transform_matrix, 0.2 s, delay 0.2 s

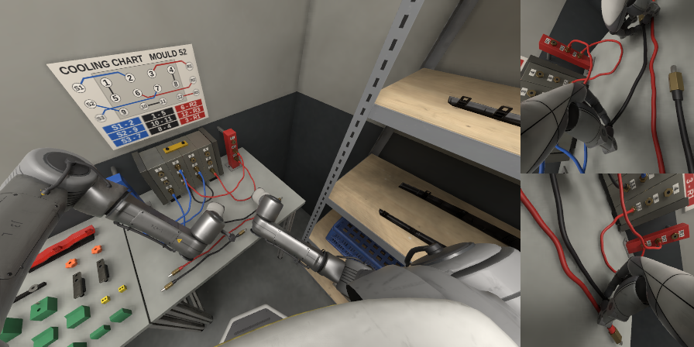R 574 -201 7, 21 -45 -87, 92 39 2, 0, tips 18 38 123, 19 62 124, 6 46 80, -11 44 71. L 537 51 36, 18 36 -92, -89 46 0, 0, tips 18 -38 122, 19 -60 124, 7 -49 69, -11 -46 61. Base. Camera 131 -26 715, 65 -22 -73, -32 -95 0
right matrix: -0.332 0.919 0.215 0.574 0.803 0.394 -0.448 -0.201 -0.496 0.024 -0.868 0.007; gripper: 0.000; thumb: 0.018 0.038 0.123; index: 0.019 0.062 0.124; middle: 0.006 0.046 0.080; ring: -0.011 0.044 0.071
left matrix: -0.424 -0.887 0.183 0.537 -0.812 0.462 0.358 0.051 -0.401 0.003 -0.916 0.036; gripper: 0.000; thumb: 0.018 -0.038 0.122; index: 0.019 -0.060 0.124; middle: 0.007 -0.049 0.069; ring: -0.011 -0.046 0.061
base: 0.000 0.000 0.000

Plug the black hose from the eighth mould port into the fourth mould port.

right matrix: -0.331 0.919 0.216 0.574 0.803 0.394 -0.447 -0.201 -0.496 0.025 -0.868 0.006; gripper: 0.001; thumb: 0.019 0.050 0.119; index: 0.020 0.051 0.119; middle: 0.006 0.047 0.076; ring: -0.011 0.044 0.068
left matrix: -0.425 -0.887 0.182 0.537 -0.812 0.462 0.357 0.051 -0.401 0.004 -0.916 0.036; thumb: 0.018 -0.044 0.120; index: 0.020 -0.056 0.121; middle: 0.007 -0.048 0.068; ring: -0.012 -0.046 0.061
